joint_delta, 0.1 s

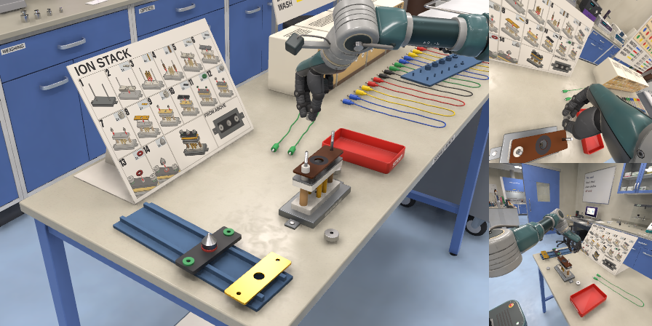R joints 107 84 -99 116 -120 85 -106, 485 -410 184, 1 2 -100, 74 -67 -1, 6, tips 15 35 124, 24 52 125, 6 59 125, -10 41 58, -21 40 52. Torso joints 679. Base. Camera 167 528 636, 38 -78 -50, -90 -44 0

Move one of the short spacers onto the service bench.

R510344441394507635781494t500510496i498496498m500493497r500500499l500501499 B500500500
